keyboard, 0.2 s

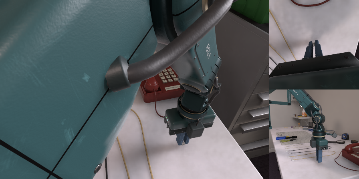R 123 459 289, -1 100 1, 98 0 21, 9. Camera 489, -2 67 74, 100 3 0

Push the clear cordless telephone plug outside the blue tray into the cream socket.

> f2 w2 k8 l2 x9
